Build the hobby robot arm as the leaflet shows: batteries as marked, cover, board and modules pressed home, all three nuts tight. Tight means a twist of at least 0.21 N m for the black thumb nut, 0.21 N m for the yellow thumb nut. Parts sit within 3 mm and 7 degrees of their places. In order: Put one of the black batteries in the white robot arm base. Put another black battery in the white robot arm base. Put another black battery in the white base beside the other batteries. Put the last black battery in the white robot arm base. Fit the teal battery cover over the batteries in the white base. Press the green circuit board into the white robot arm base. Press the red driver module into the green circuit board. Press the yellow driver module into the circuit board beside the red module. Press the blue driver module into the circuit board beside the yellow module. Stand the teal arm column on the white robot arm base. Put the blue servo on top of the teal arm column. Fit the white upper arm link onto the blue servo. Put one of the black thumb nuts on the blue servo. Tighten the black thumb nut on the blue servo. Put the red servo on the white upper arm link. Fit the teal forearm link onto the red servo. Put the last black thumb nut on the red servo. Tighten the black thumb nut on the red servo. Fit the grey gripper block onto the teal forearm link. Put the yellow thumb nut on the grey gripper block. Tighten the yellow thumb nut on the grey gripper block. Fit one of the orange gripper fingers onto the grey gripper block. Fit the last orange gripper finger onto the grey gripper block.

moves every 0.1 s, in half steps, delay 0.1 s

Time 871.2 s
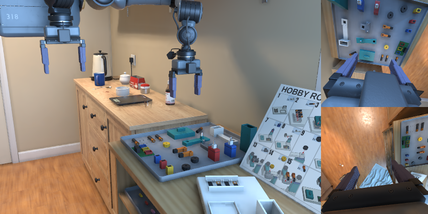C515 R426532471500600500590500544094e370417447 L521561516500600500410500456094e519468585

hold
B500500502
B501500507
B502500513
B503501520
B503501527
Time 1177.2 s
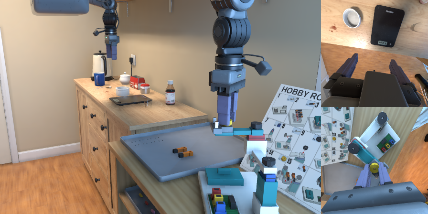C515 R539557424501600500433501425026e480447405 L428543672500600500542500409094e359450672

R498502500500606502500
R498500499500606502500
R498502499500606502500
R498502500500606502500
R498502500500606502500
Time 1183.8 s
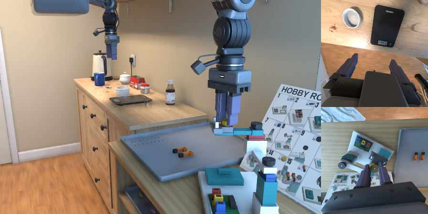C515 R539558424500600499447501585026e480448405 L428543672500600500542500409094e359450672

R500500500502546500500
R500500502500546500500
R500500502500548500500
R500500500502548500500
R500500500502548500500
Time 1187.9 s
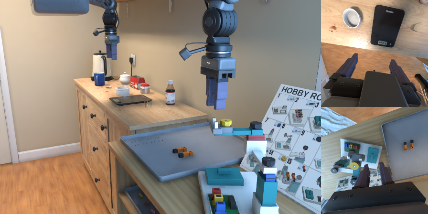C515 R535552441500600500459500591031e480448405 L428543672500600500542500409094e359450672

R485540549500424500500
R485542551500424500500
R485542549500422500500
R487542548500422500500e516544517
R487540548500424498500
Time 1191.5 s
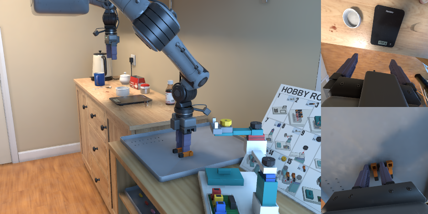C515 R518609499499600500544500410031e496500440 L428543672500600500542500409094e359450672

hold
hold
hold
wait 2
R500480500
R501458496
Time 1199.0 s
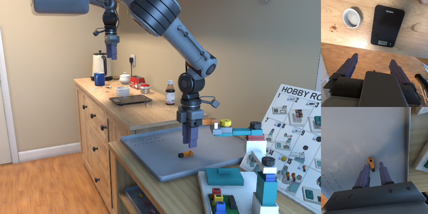C515 R523599488499600500543500410029e495491431 L428543672500600500542500409094e359450672

hold
hold
hold
R500516498
R500532500498500499500
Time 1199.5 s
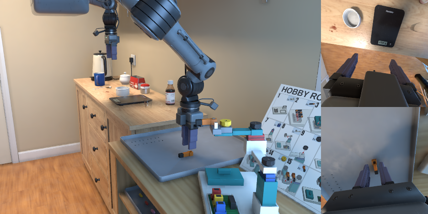C515 R523601490500600500544500410029e495493432 L428543672500600500542500409094e359450672

R500536500
R500530502500500500500
R500516498
hold
R500500500
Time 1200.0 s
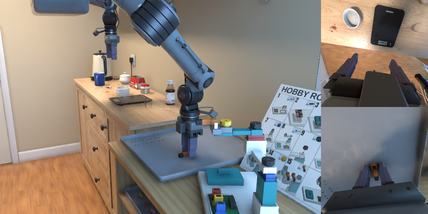C515 R523609489500600499544499410029e495496435 L428543672500600500542500409094e359450672

R500500500500500500471
hold
R500500500
hold
hold
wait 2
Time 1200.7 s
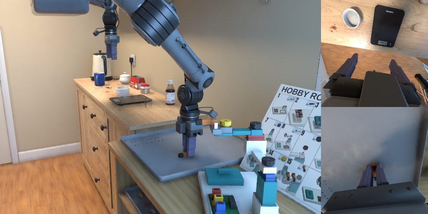C515 R523609489500600499544499410015e495496435 L428543672500600500542500409094e359450672

hold
R500480500
R501458496
R504442481500504500500
R505432462500508500500
R508424440500512500500
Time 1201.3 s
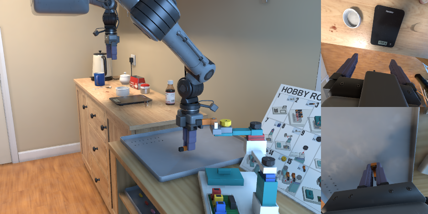C515 R523601488501600500543499410014e495492431 L428543672500600500542500409094e359450672

R511422425500516500500
R509422418500516500500
R509424420500516498500
R508424420498516499500
R508424420498516500500
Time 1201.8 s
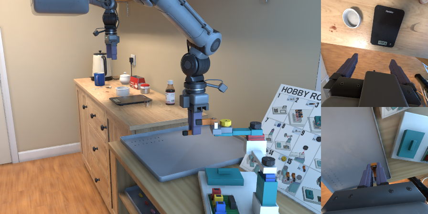C515 R525579468502600499530499405014e490472415 L428543672500600500542500409094e359449671

R509422418500516500500
R509422418500516498500
R508428422500516498500
R509434428500516498500
R509452434500514498500
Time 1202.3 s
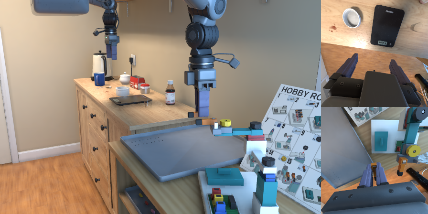C515 R527558446503600498514497401014e480449405 L428543672500600500542500409094e359449672

R507472437500512500500
R508486430500514500500
R510492423500516498500
R507496435500512500500
R504500456500508500500
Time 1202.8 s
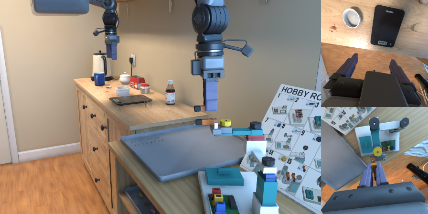C515 R530550426504600497500497400014e473437402 L428543672500600500542500409094e359449672

R503500479
R500500492
hold
hold
hold
R500504502
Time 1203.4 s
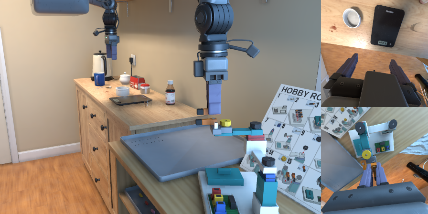C515 R530550420504600497497497400014e472436402 L428543672500600500542500409094e359450672

R500510502
R499512502
R498510500
R500510500
R500512500
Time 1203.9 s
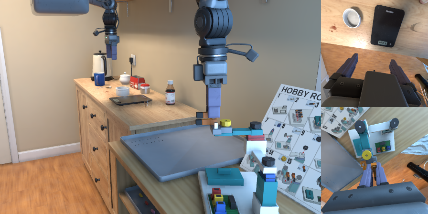C515 R530552420504600497497497400014e472437402 L428543672500600500542500409094e359450672

R500512500
R500510500
R502510500
R502512500
R500512500
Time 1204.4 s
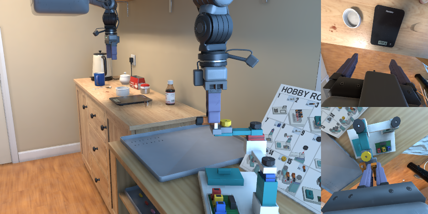C515 R530555420504600497497497400014e474439402 L428543672500600500542500409094e359450672

R500510500
R500510498
R500512500
R498512500
R500508500
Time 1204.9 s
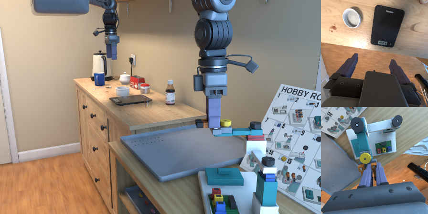C515 R530559420504600497497497400014e475440403 L428543672500600500542500409094e359450672

hold
hold
R500500500502500500510
R500500500502500500507
hold
hold
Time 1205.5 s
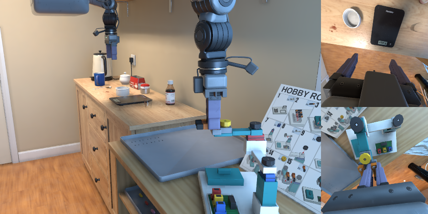C515 R530559420504600498497498400014e475441403 L428543672500600500542500409094e359450672

hold
hold
hold
hold
R498480500501500506500
R498460500504500509500
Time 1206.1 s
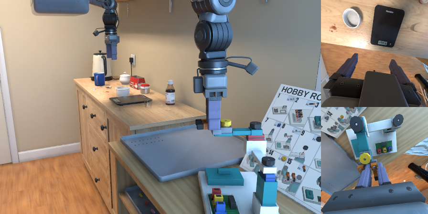C515 R530559420504600498497498400021e475441403 L428543672500600500542500409094e359450672

R500444500e482484494
R495438503500500502540e476476493
R486436512500500500540
R476436520500500500540
R464442531500500502540
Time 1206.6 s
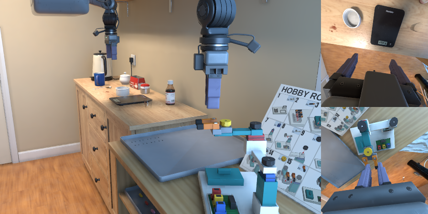C515 R529544421500600500497500400021e470434402 L428543672500600500542500409094e359450672

R458450539500500502540
R463464534500500500530
R473476523
R484488512
hold
